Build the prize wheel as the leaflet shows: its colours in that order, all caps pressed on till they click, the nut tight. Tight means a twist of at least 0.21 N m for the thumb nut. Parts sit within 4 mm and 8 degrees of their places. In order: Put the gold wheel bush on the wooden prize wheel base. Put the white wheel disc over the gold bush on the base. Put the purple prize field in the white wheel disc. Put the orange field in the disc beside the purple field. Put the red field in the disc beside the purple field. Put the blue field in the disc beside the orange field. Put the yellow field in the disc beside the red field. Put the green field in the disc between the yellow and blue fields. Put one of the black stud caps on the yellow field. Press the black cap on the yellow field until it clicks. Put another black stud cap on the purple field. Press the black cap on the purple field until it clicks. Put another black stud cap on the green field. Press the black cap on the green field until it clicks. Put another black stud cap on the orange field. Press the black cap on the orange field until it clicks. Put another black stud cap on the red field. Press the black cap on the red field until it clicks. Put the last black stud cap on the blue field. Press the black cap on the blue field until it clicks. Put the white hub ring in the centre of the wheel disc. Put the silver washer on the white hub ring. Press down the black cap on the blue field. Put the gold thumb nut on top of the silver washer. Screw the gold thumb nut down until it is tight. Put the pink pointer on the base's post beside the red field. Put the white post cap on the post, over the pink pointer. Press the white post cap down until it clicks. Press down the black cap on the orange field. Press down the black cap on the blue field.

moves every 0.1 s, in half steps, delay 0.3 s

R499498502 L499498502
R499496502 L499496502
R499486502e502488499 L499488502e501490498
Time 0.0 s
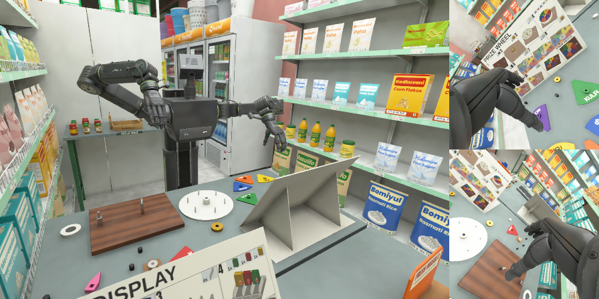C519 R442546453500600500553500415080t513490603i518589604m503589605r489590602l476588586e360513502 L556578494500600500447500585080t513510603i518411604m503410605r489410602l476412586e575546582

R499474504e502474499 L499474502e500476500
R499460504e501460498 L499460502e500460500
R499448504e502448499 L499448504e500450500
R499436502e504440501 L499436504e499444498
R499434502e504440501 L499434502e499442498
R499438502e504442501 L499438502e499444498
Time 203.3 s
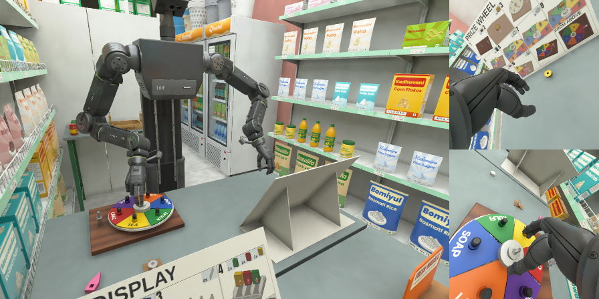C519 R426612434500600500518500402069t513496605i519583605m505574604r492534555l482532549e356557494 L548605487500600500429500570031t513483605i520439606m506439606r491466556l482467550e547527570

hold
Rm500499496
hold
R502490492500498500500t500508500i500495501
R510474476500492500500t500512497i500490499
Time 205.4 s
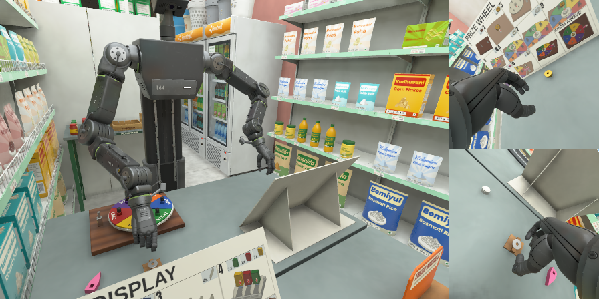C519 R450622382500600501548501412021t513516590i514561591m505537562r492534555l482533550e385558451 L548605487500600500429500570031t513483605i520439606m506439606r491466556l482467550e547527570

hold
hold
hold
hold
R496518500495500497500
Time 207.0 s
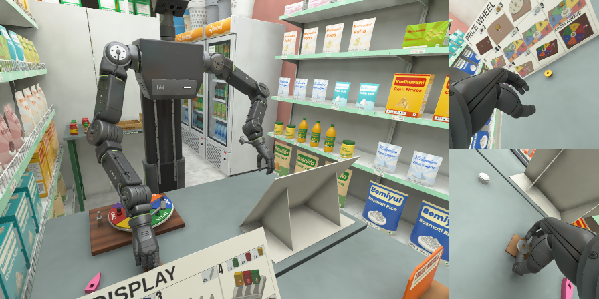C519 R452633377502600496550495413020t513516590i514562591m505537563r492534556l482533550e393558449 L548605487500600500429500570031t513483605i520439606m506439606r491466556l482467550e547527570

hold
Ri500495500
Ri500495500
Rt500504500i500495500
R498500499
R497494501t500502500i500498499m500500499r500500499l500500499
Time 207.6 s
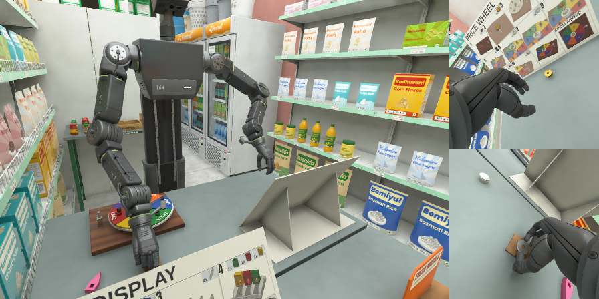C519 R452633378502600496550495413016t514518590i515557591m505537563r492534556l482533550e393558449 L548605487500600500429500570031t513483605i520439606m506439606r491466556l482467550e547527570

R497490501t501503499i501495498m500500497r500500497l500500498
Rl501500498
Rt500504498i501494497m500500497l501500498
Rm500500497r500500498l501500498
hold
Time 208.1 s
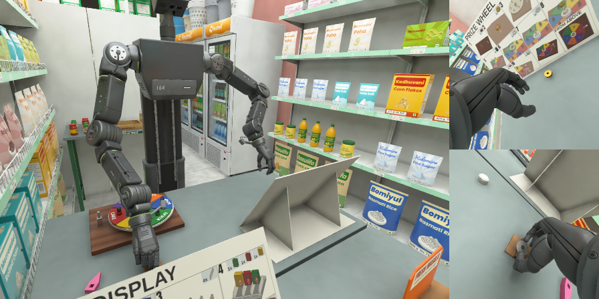C519 R452632377502600496550495413013t514520591i514555592m505537561r492534554l482533549e393558449 L548605487500600500429500570031t513483605i520439606m506439606r491466556l482467550e547527570

hold
R497490501t499505498i501492497m500500497r500500498l500500498
R497480501t500508497i502489495r500500498
R494462510t500510496i502487494r500500498
R489446523m500500498r500501498l500501498
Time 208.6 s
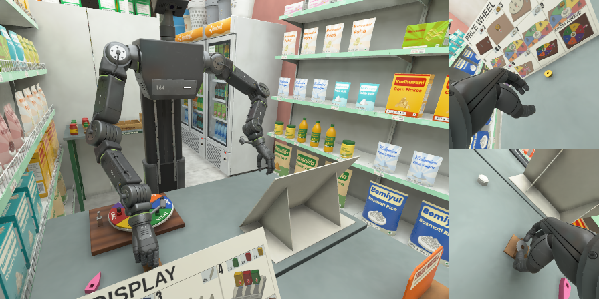C519 R452631377502600496550495413013t515520591i514556592m505537557r492534552l483533547e392558449 L548605487500600500429500570031t513483605i520439606m506439606r491466556l482467550e547527570

R477442547t500511495m500501498
R466444570502498501500r500501498
R460450585e415504547
R456452595e415500550
R455454597504500500500
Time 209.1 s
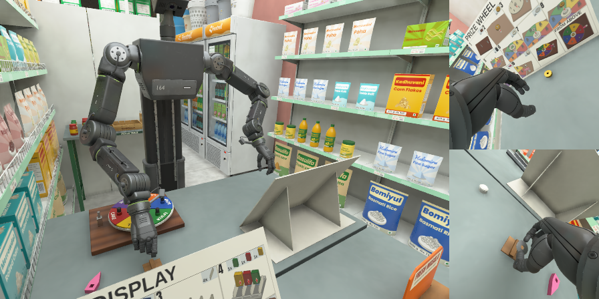C519 R450623382502600496550495413013t514520591i514555592m505537554r492535549l482534544e385559451 L548605487500600500429500570031t513483605i520439606m506439606r491466556l482467550e547527570

R454456598
R453460600
R454464603503500502500
R454468603
R453474605503500502500
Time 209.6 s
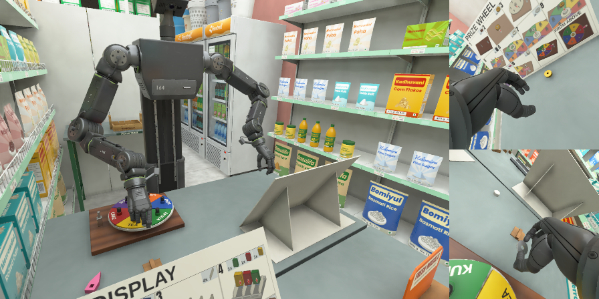C519 R441613400502600497550496413013t514520591i514556592m505538553r492535548l482534544e368559462 L548605487500600500429500570031t513483605i520439606m506439606r491466556l482467550e547527570

R453480605503500502500
R451486604503500502500
R455496597e446470561
R460506585
R471508557
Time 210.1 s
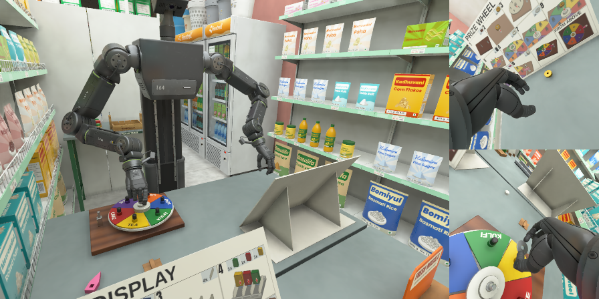C519 R432608421501600498550498413013t514520591i514555592m505538553r492535548l482534544e355556476 L548605487500600500429500570031t513483605i520439606m506439606r491466556l482467550e547527570

R484506532502500501500
hold
hold
hold
hold
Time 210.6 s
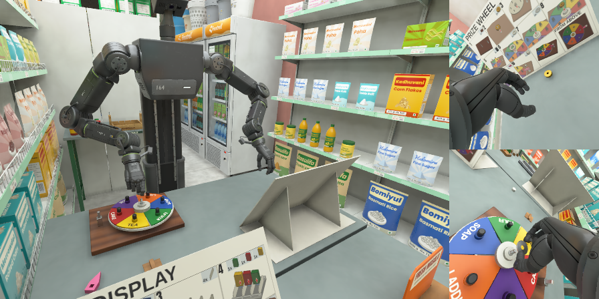C519 R426608434500600499550499413013t514520591i514555592m505538553r492535548l482534544e347551486 L548605487500600500429500570031t513483605i520439606m506439606r491466556l482467550e547527570

hold
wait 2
R500516500
R500530500
R500532500
R497526501
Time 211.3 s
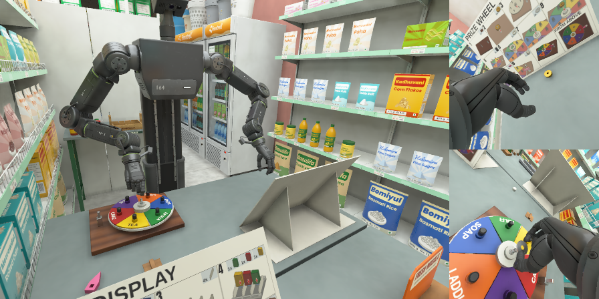C519 R426608434500600500550500413013t514520591i514555592m505538553r492535548l482534544e347551486 L548605487500600500429500570031t513483605i520439606m506439606r491466556l482467550e547527570

R498516499
R498510496
R501504498
R502502501
R502502504
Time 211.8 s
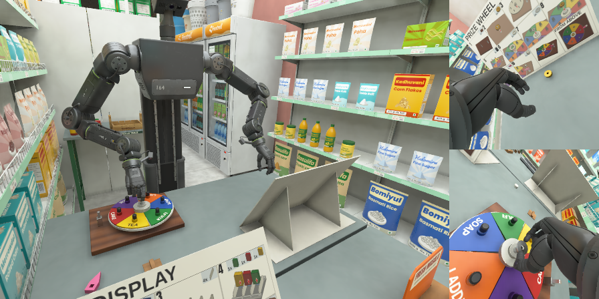C519 R426614434500600500550500413013t514520591i514555592m505538553r492535548l482534544e348552487 L548605487500600500429500570031t513483605i520439606m506439606r491466556l482467550e547527570

R501502505
R499502506
R497502505
R495500504
R495500501
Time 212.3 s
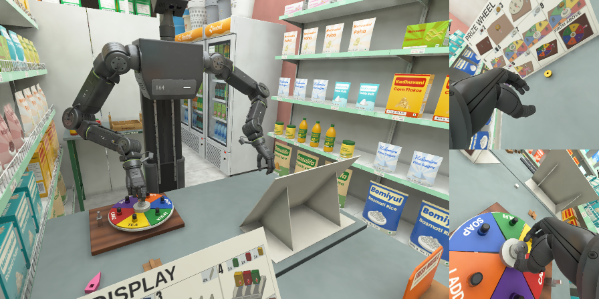C519 R426614434500600500550500413013t513521591i514556592m505538553r492535548l482534544e349553487 L548605487500600500429500570031t513483605i520439606m506439606r491466556l482467550e547527570

R494500499
R495500497
hold
R499500497
R500504500
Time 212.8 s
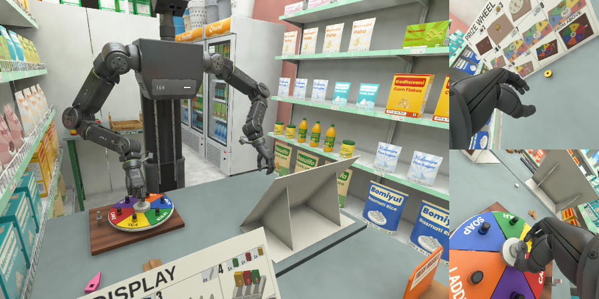C519 R426614434500600500550500413013t513521591i514556593m505538553r492535548l482534544e348552487 L548605487500600500429500570031t513483605i520439606m506439606r491466556l482467550e547527570

hold
R499504502
R499502502
hold
hold
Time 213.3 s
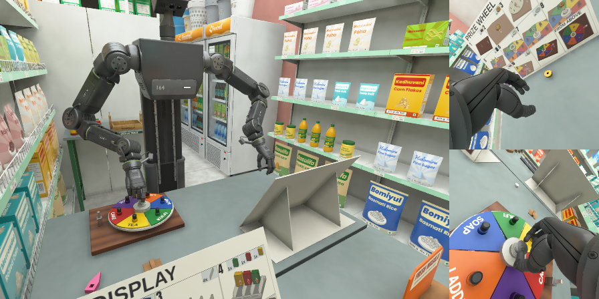C519 R426615434500600500550500413013t514521591i514556593m505538553r492535548l482534544e349552487 L548605487500600500429500570031t513483605i520439606m506439606r491466556l482467550e547527570

hold
R499512502
R499524502
R499522502
R498514499
hold
